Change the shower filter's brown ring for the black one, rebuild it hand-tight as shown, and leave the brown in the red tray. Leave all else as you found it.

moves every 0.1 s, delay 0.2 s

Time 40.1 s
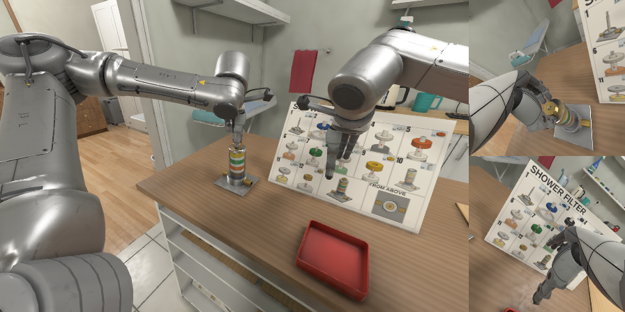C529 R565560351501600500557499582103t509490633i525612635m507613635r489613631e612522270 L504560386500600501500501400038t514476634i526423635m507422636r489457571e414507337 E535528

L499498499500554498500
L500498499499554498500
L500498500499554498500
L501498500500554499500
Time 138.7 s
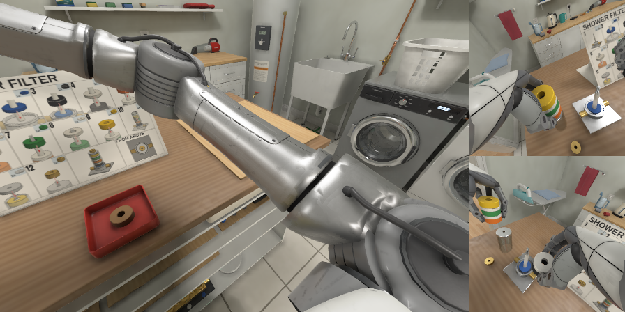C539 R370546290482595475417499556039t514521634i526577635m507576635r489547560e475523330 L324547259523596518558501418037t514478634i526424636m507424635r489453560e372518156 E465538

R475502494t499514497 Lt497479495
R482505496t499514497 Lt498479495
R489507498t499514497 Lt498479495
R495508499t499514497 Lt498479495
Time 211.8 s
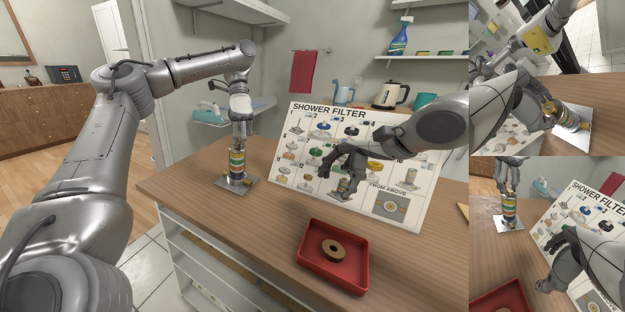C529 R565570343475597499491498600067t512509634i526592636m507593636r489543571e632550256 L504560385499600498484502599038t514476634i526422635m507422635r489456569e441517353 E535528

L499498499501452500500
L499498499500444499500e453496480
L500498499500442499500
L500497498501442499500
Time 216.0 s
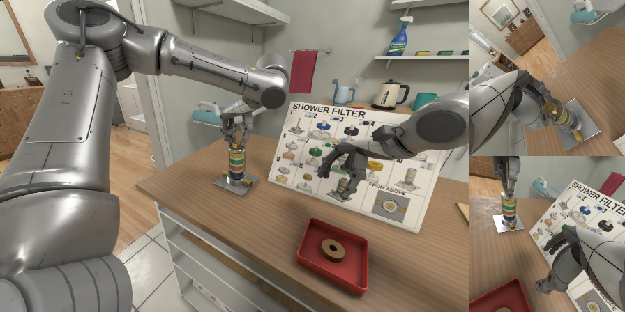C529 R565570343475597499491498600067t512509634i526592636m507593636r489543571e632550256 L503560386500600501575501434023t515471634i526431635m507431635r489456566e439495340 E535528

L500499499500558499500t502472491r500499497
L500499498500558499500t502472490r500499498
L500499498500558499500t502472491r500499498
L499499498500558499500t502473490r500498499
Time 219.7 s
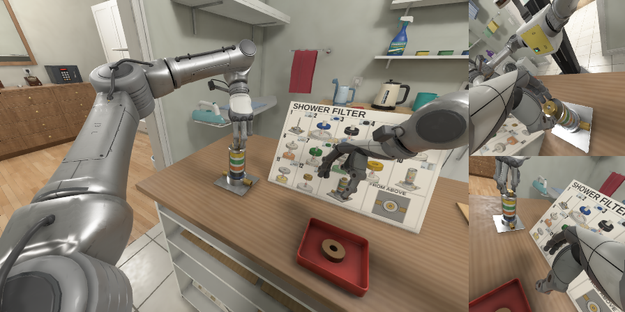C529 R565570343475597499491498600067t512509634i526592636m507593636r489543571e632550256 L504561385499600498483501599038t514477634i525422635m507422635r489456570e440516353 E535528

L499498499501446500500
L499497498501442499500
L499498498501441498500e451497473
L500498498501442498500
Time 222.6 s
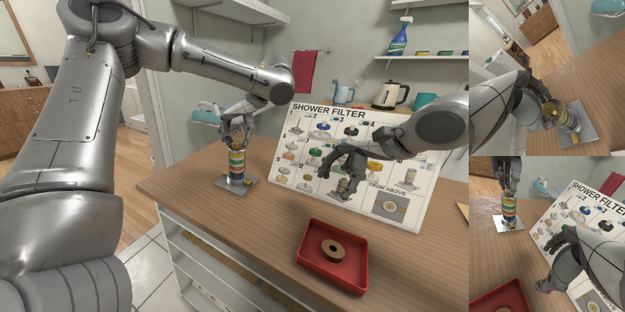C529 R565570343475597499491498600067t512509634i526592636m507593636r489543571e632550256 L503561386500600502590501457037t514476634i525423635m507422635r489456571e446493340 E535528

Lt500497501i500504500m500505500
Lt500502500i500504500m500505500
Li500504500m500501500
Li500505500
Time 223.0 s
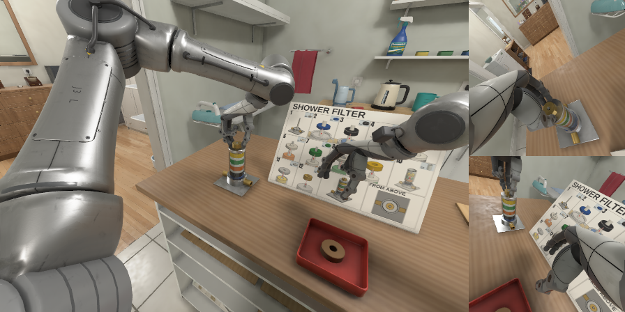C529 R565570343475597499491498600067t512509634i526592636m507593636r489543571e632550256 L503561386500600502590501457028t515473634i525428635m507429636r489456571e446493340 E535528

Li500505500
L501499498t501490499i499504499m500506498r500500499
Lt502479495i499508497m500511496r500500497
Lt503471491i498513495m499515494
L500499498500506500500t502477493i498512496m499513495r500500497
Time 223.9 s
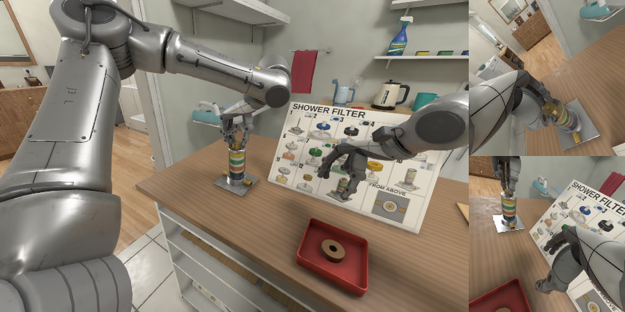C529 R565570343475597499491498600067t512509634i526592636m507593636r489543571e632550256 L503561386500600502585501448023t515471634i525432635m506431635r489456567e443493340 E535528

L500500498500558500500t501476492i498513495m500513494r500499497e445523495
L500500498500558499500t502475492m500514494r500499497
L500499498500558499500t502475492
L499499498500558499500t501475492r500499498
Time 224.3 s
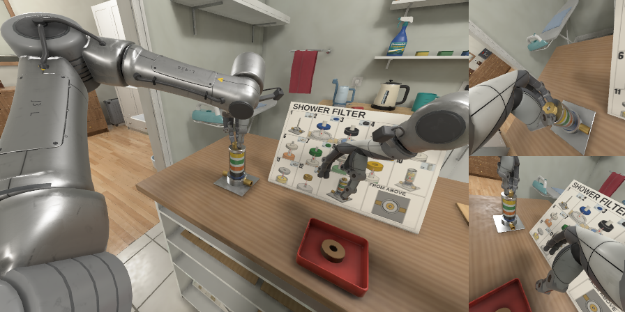C529 R565570343475597499491498600067t512509634i526592636m507593636r489543571e632550256 L504561386500600501521501402023t515471634i526432635m506431635r489455563e425500338 E535528

L499499499500558499500t501475491e464523488
L499499499500558499500t501475491r500499499
L499499499500555498500t501475491
L499499499500553498500t501475492
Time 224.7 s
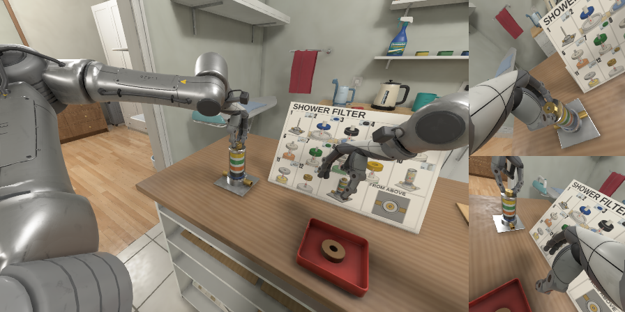C529 R566570343475597499491498600067t512509634i526592636m507593636r489543571e633550256 L504561386500600500443500418023t515471634i526432635m507432635r489454561e407510334 E535528

L499499499500552499500t501475492i498513496
L499499500499553500500t501475492
L499499500499555500500t501475492
L500500499499558499500t501476492
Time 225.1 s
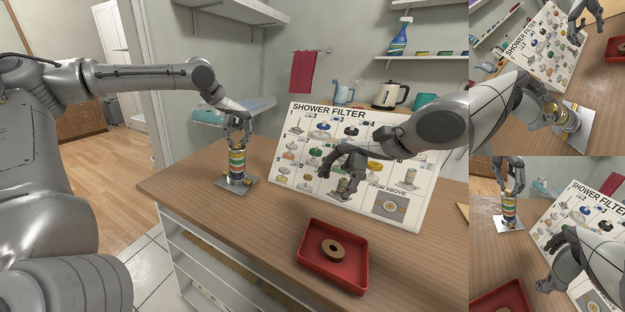C529 R566570343475597499491498600067t512509634i526592636m507593636r489543571e632550256 L504561386501600500402501479022t515470633i526432635m507431635r489454560e404513334 E535528

L500500499499559500500t501476492
L500500499499559500500t500476492e555503530
L500500499499558501500t500476492
L500500499499555501500t500476492
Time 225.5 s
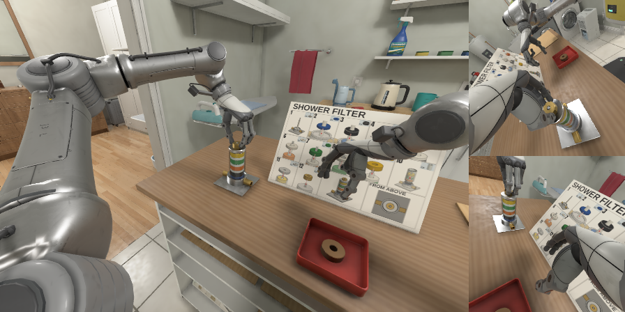C529 R565570343475597499491498600067t512509634i526592636m507593636r489543571e632550256 L504561385501600499417501556022t515470633i526431635m507431635r489454560e418514343 E535528

L501500500499546501500t500476492e548505518
L501500500500534501500t500476492
L500499499500518501500t500476492
Lt500476492
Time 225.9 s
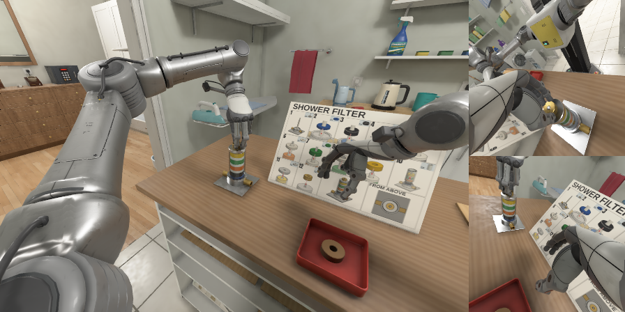C529 R565570343475597499491498600067t512509634i526592636m507593636r489543571e632550256 L504561385500600498468502595022t515470633i526431635m507431635r489454560e436515352 E535528

L500500499500501501500t500476492
Lt500476492
Lt500483495i498510497m500510496
Lt500495499i499503499m500503499
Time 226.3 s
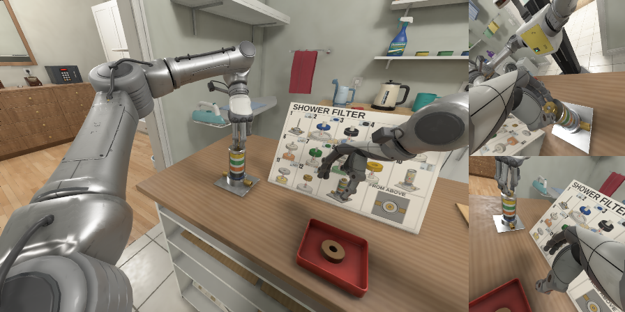C529 R565571343475597499491498600067t512509634i526592636m507593636r489543571e632551256 L504561385500600498483502599022t515470633i526431635m507431635r489454560e440516353 E535528

Lt500501500i500499500m500499500
hold
Lt500501500i500499500
Lm500499500
Lt500503500i500497500m500497500
Lt499507500i499493500m500492500r500501504
Lt499505500i499492499m500493499r500501506
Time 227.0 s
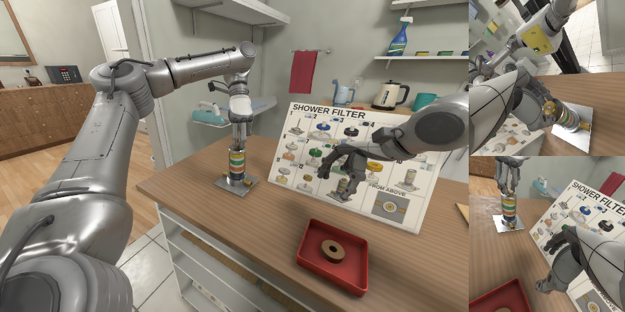C529 R565571343475597499491498600067t512509634i526592636m507593636r489543571e632551256 L504562385499600498483502599027t515472634i527429635m507428636r489454560e441516353 E535528

Lt500502501i499496500m500496500r500501506
Lr500501506
Lm500501500r500501505
L500498499500498500500i500501500r500501504
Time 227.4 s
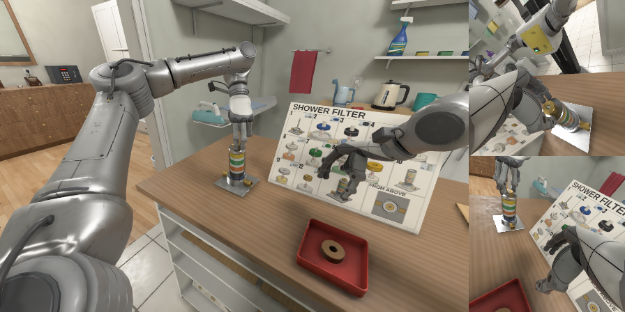C529 R565571343475597499491498600067t512509634i526592636m507593636r489543571e632551256 L504562385499600498483501599039t514477634i526421635m507421635r489455566e441516353 E535528

L500498499500488500500r500501502
L500499499500475500500
L499499498501459500500e469496488
L499498498501448500500
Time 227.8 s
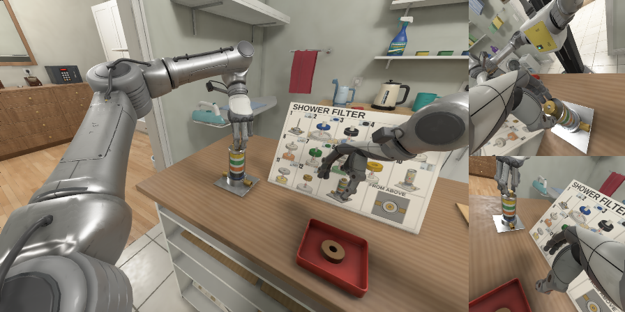C529 R565571343475597499491498600067t512509634i526592636m507593636r489543571e632551256 L504561385499600498477502597038t514476635i525422635m507422635r489456571e439516353 E535528

L499497498500443499500
L500497498500442499500e451496475
L500499498501441499500
L500498498501442499500
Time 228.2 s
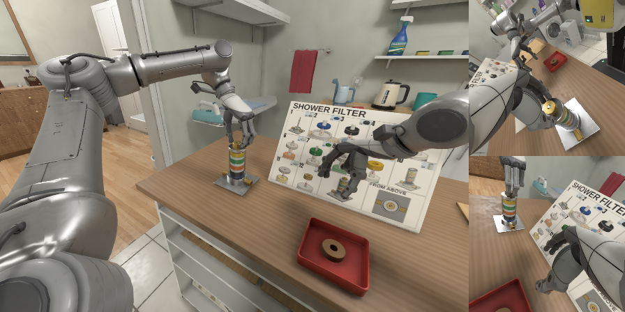C529 R565570343475597499491498600067t512509634i526592636m507593636r489543571e632550256 L504561386499600498416500554038t514476635i526422635m507422635r489457571e423514346 E535528

L500498498501444498500
L501498498501446498500e476500482
L501499497502447498500
L502498497502448499500
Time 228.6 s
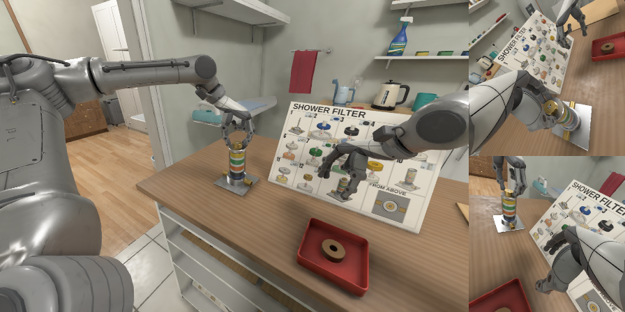C529 R566570343475597499491498600067t512509634i526592636m507593636r489543571e633550256 L504561386500600498403500477038t514476635i526422635m507422635r489457571e407514336 E535528

L501499497501446499500
L501499498501444500500
L501498498501442500500e533478512
L502498498501442501500
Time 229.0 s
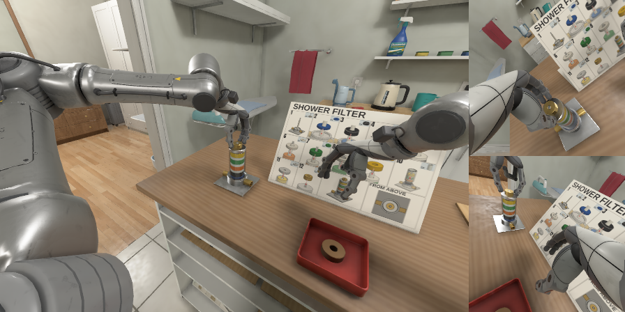C529 R566570343475597499491498600067t512509634i526592636m507593636r489543571e633550256 L504561386502600499445500417038t514476635i526422635m507422635r489457571e404513334 E535528

L502498498502441501500
L501499498501442502500e559472512
L500498499501442502500
L500498499500442502500e562477507
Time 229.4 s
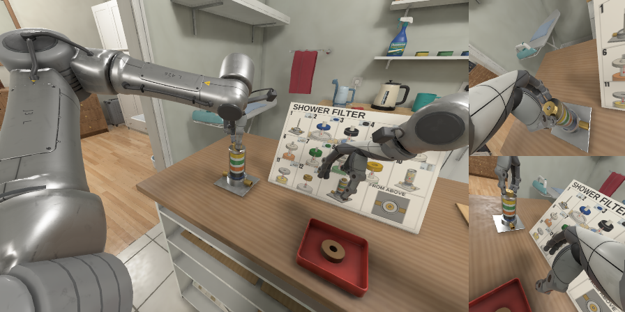C529 R566571343475597499491498600067t512509634i526592636m507593636r489543571e632551256 L503561386503600501523500403038t514476635i526422635m507422635r489457571e418504338 E535528

L501498498500450502500
L501498497500461502500
L500499497500476501500
hold
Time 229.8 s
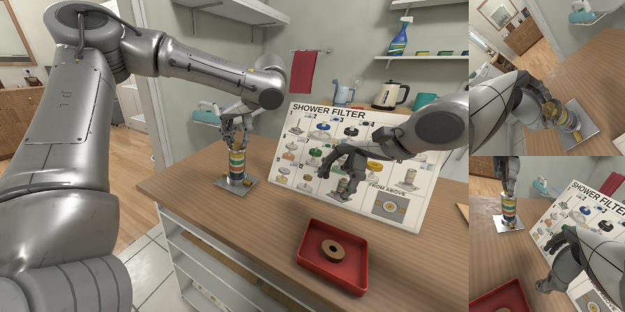C529 R565571343475597499491498600067t512509634i526592636m507593636r489543571e632550256 L503561386501600501583500444038t514476635i526422635m507422635r489457571e440495341 E535528

L499498499500498501500
hold
Lt500498500
Lt501495500i500504500m500504500
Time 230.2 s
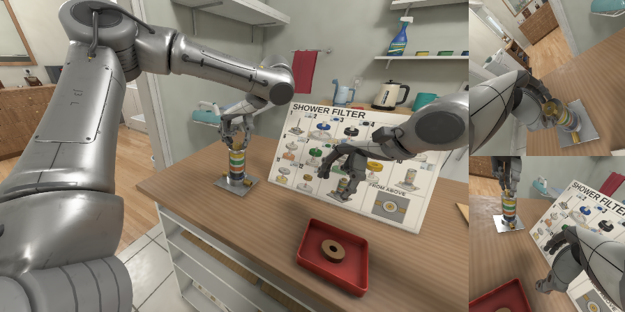C529 R565571343475597499491498600067t512509634i526592636m507593636r489543571e632550256 L503561386500600501590501457038t514476635i526422635m507422635r489457571e445494341 E535528

Lt501494500i500505500m500505500
Lt501494500i500505500m500505500
Lt500499500i500505500m500505500
Li500505500m500505500
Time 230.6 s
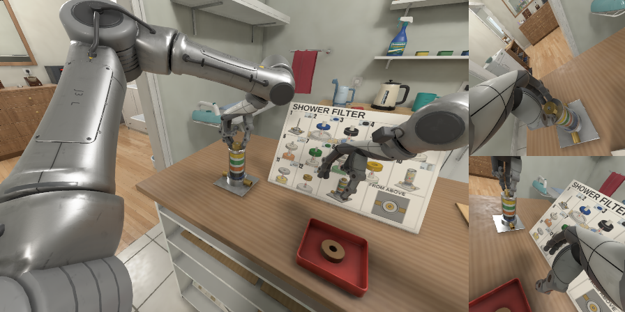C529 R565571343475597499491498600067t512509634i526592636m507593636r489543571e632550256 L503561386499600501590501457030t515472635i526426635m507426635r489457571e445494341 E535528

Li500505500m500502500
Lt501491498i500503499m500503499
Lt502479494i499506498m500507497r500500497
Lt503469490i498511496m500512495
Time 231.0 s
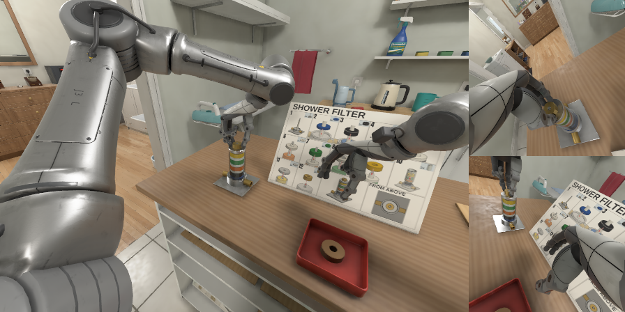C529 R565571343475597499491498600067t512509634i526592636m507593636r489543571e632550256 L503561386499600501590501457027t515473635i526430636m507429636r489457571e445494341 E535528

Lt503470490i498512496m500512495r500500497
L500499499500508500500t503471490i498514496m499513495r500500497
L499499499500520500500t503471490r500500497
L499499499500535500500t503471490r500500497
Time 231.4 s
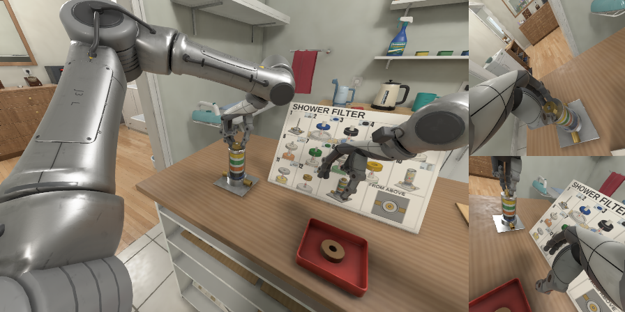C529 R565571343475597499491498600067t512509634i526592636m507593636r489543571e632550256 L503561386499600501590501457023t515470634i526430635m507430635r489457568e445494342 E535528

L499499499500548499500t503471490r500499497e458512496
L499499499500556499500t503471489r500499497
L499499499501558499500t503471489r500499497
L499500499501558499500t503471489e446527490
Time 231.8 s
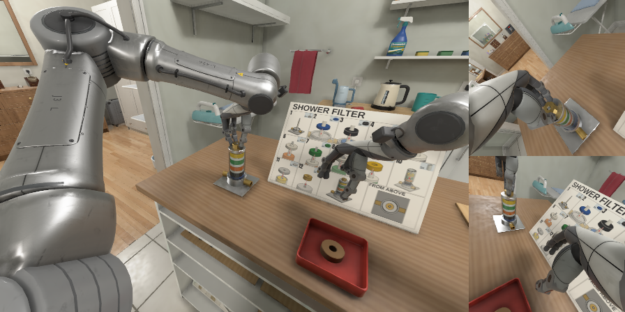C529 R565571343474597499491498600067t512509634i526592636m507593636r489543571e632550256 L503561386500600501555501416023t515470634i526431635m506430635r489456564e434497341 E535528

L500500499500558499500t503471490r500499498
L500499499500559499500t503471490
L500500499500559499500t502471490i498514495r500498499
L500499499500557499500t502471490
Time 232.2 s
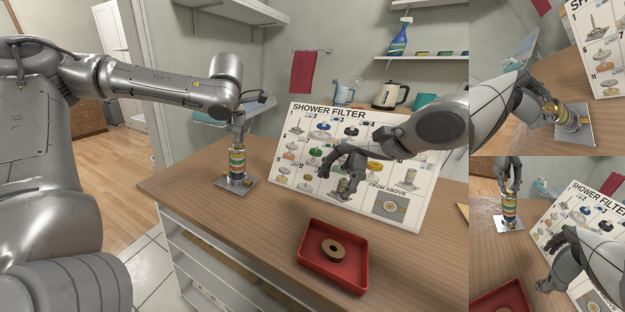C529 R565570343475597499491498600067t512509634i526592636m507593636r489543571e633550256 L504561386501600501476501403023t515469634i526430635m506431635r489455561e413507337 E535528

L500499500500554499500t502471490e491506496
L500500500499553499500t502472490
L500499500499553499500t502471490
L500499499499554499500t502472490
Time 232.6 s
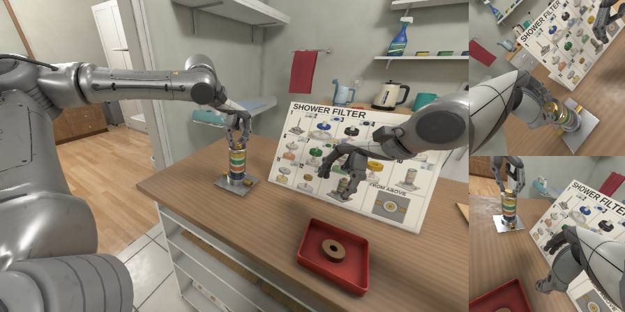C529 R566570343475597499491498600067t512509634i526592636m507593636r489543571e633550256 L504561386500600500419500441022t515469634i527431635m506431635r489453560e403514333 E535528

L501499499500555499500t502472490
L501499499499557499500t502472490
L501499499499558500500t502472490
L501500499499559500500t502472490
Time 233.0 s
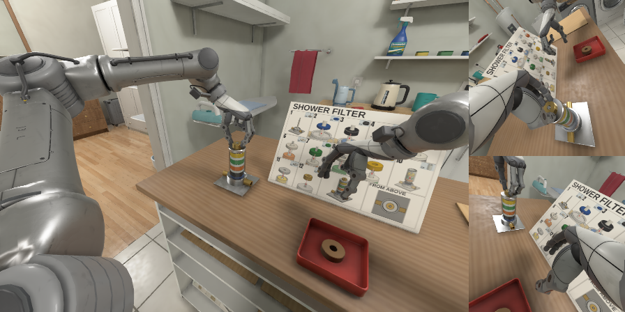C529 R566570343475597499491498600067t512509634i526592636m507593636r489543571e632550256 L504561386500600500401501512022t515469634i527430635m506431635r489453560e410513338 E535528

L501500498499559501500t502472490i497515495e558506528
L501499498499554501500t502472490
L501499498499544501500t502472490
L500499498500530501500t502472490e533503510
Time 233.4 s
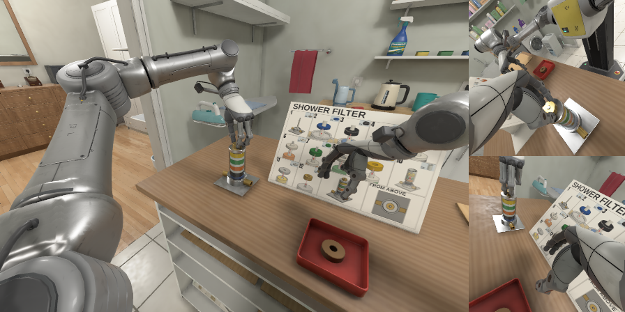C529 R565571343475597499491498600067t512509634i526592636m507593636r489543571e632550256 L504561385500600499449501586022t515469634i527430635m506431635r489453560e429516349 E535528

L500499498500515501500t502472490
L500499498500505501500t502472490
Lt502472490
Lt501472490
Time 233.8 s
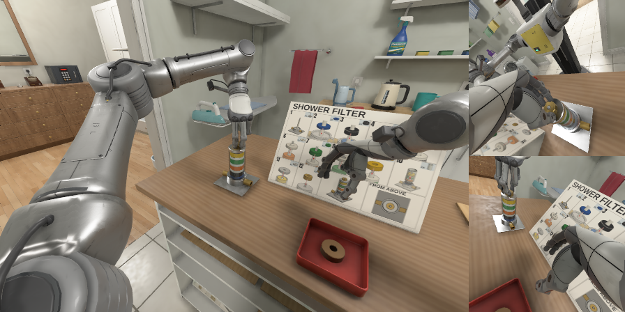C529 R565570343475597499491498600067t512509634i526592636m507593636r489543571e632550256 L504561385500600499483501599022t515469634i527430635m506431635r489453560e440516353 E535528

Lt501483495i498509497m501508497
Lt500497500i500502500m500501500
Lt500501500i500499500m500499500
hold
Li500499500m500499500
Lt500500499i500499500m500499500
Lt500503500i500496500m500496500
Lt499507500i499492500m500492500r500502504
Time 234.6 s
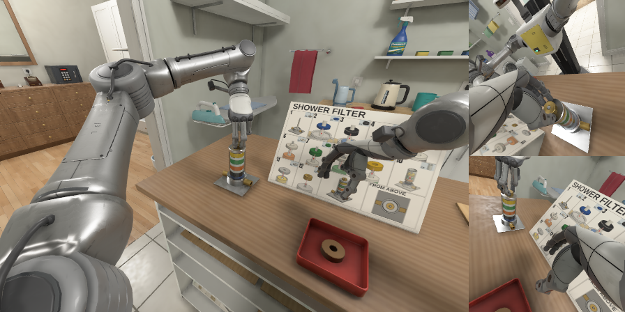C529 R565570343475597499491498600067t512509634i526592636m507593636r489543571e632550256 L504561385499600498483501599026t515471634i527428635m506428635r489453560e441516353 E535528

Lt499506500i499494500m501493500r500503507
Lt500503500i499498500m501497500r500503507
Lr500501506
Lt500499500r500500504
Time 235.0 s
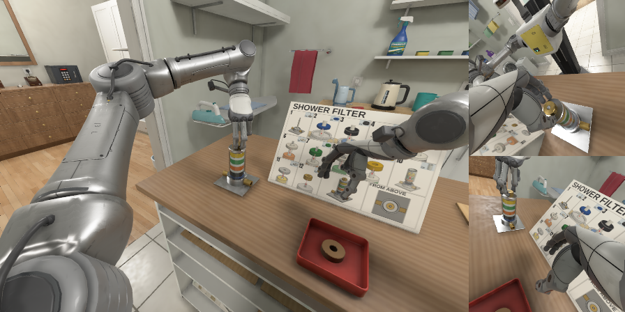C529 R565570343475597499491498600067t512509634i526592636m507593636r489543571e632550256 L504561385499600498483501599039t514477634i526422635m506421636r489456565e441516353 E535528

Lm500501500r500500503
hold
L500499498500496500500
L500499498500487500500
L500499498500474500500
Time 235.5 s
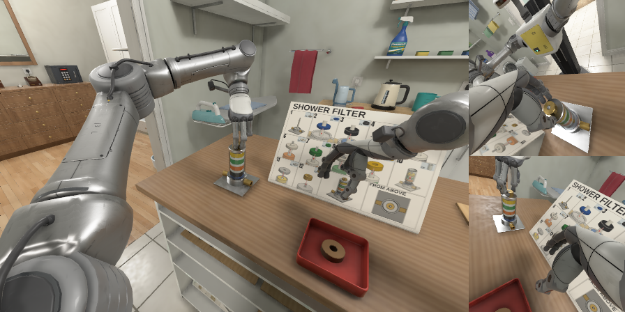C529 R565570343475597499491498600067t512509634i526592636m507593636r489543571e632550256 L504561385499600498483501599038t514476634i526423635m507422635r489457571e441516353 E535528

L499499499501460500500e469496489
L499498499501450500500
L499498498500446499500
L500498498500446499500e454497477
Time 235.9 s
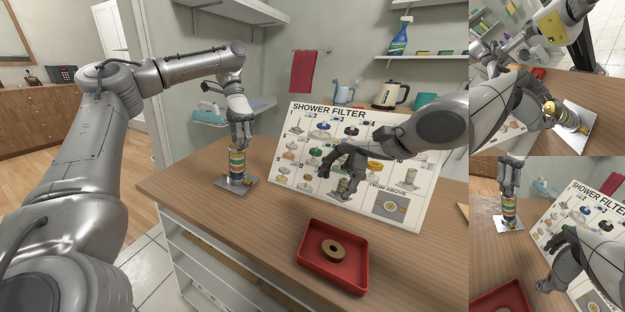C529 R565570343475597499491498600067t512509634i526592636m507593636r489543571e632550256 L504561385499600498452501587038t514476634i526423635m507422635r489457571e432515351 E535528

L500498498501446499500
L500497498501446499500
L500498497501446498500
L500498498501446498500e475500481
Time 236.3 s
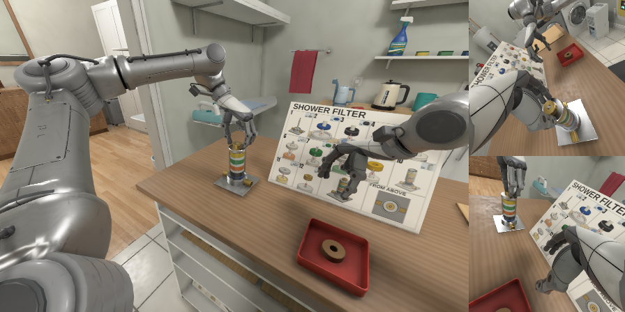C529 R565570343475597499491498600067t512509634i526592636m507593636r489543571e633550256 L504561386499600498405500530037t514476634i526423635m507422635r489457571e414514342 E535528

L501498498502446499500
L502498497502446499500
L502499497501446499500
L501499498501446500500
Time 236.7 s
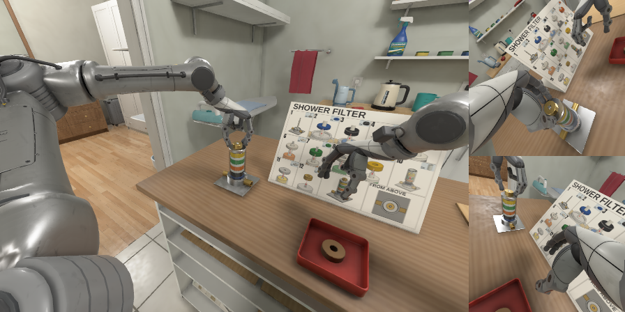C529 R566570343475597499491498600067t512509634i526592636m507593636r489543571e633550256 L504561386501600498410500455037t514476634i526423635m507422635r489457571e404514334 E535528

L500499499501446500500e528483511
L501498499502450501500
L501497499502460501500
L501498498501472501500
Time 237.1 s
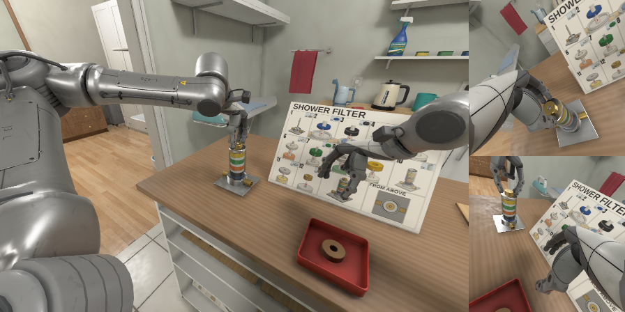C529 R566570343475597499491498600067t512509634i526592636m507593636r489543571e633550256 L504561386502600499466500406037t514476634i526423635m507422635r489457571e408511336 E535528

L500498498501486501500
hold
L499498499
hold
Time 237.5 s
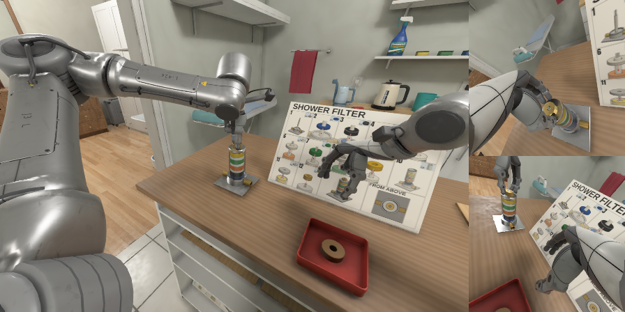C529 R565570343475597499491498600067t512509634i526592636m507593636r489543571e632550256 L504561386502600501507501400037t514476634i526423635m507422635r489457571e417506339 E535528

Lt500497500i500503500m500503500
Lt501495500i500505500m500505500
Li500505500m500505500
Lt501496500i500505500m500505500
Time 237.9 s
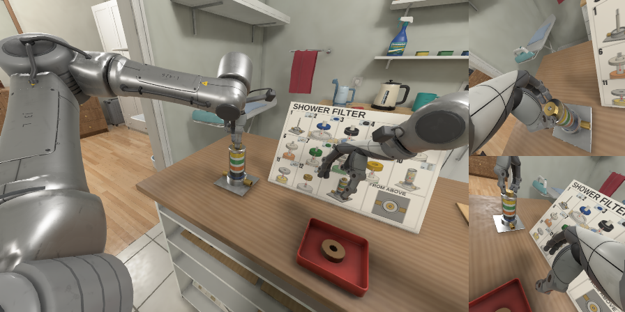C529 R565570343475597499491498600067t512509634i526592636m507593636r489543571e632550256 L503560386501600502507502400035t514475634i526424635m507424636r489457571e417506339 E535528

Lt500501500i500505500m500505500
Li500505500m500505500
Lt500496499i500502499m500502499
Lt502481496i499507498m500507497r500500498
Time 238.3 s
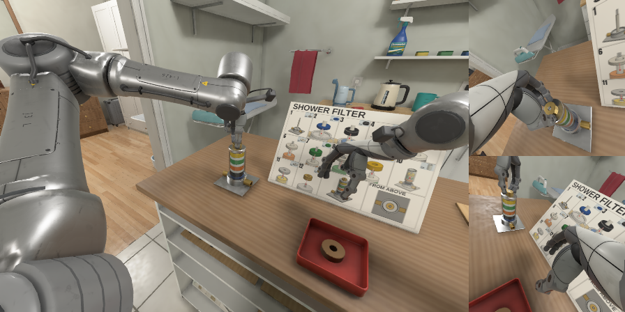C529 R565570343475597499491498600067t512509634i526592636m507593636r489543571e632550256 L503560386501600502507502400028t515474634i526430636m507430636r489457571e417506339 E535528

Lt503469490i498512496m500512494r500500497
Lt504464486i497516494m499515493r500500497
Lt504466487i497517494m499516493r500500497
Lt504466487i497518494m499516493r500500497
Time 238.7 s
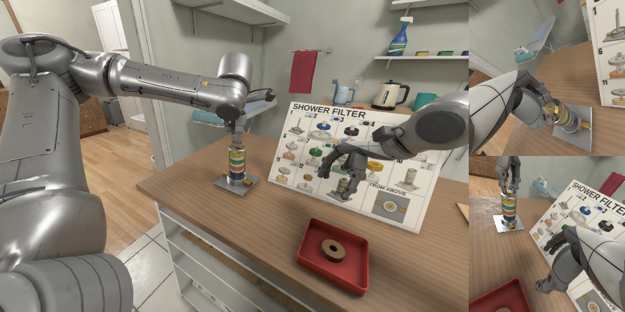C529 R565570343475597499491498600067t512509634i526592636m507593636r489543571e632550256 L503560386501600502507502400024t515471634i526431635m507431635r489457569e417506339 E535528

Lt503466487r500500497
Lt503466487r500500497
Lt503466486r500499497
L501500499500501500500t503466486r500499497
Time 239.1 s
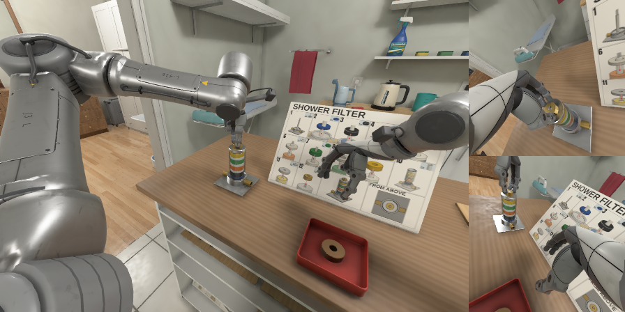C529 R565570343475597499491498600067t512509634i526592636m507593636r489543571e632550256 L503560386501600501507501400022t515470634i526431635m506432635r489457566e417506339 E535528

L501500499500506500500t503466486
L500500499500512500500t503466486r500499498
L500501499500518500500t503467486
L500501499500523500500t503467487i497518493r500499499
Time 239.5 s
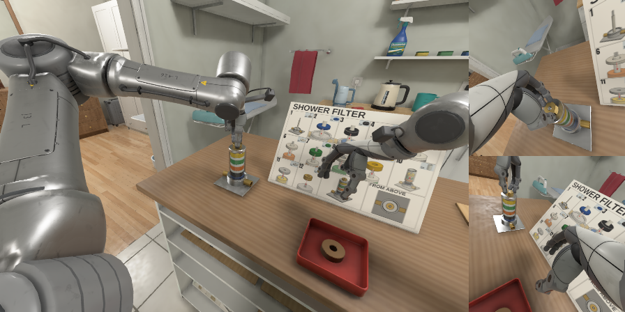C529 R565570343475597499491498600067t512509634i526592636m507593636r489543571e632550256 L504560386501600501502501400022t515469634i526431635m506432635r489456562e417506339 E535528

L500501499500525500500t503467487r499498499e483509494
L500503499500525500500t502475491i498515495
L499504499500525500500t502474489m500516493r500499500
L499504499500525500500t503473489i498514496
